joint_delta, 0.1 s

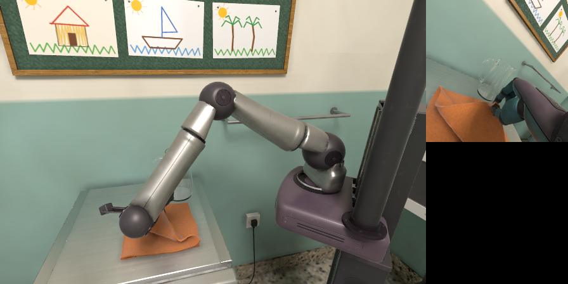R joints -36 65 25 78 104 -103 -26, 505 244 107, 28 -47 -84, 32 -78 54, 0, tips 14 40 123, 17 53 124, 7 45 63, -10 43 56, -22 42 51. Torso joints 752. Camera 35 695 576, 47 -81 -36, -86 -51 1

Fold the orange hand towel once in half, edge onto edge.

R556494501511559500561500t502509497i501492497m500499501r500500500l500500501
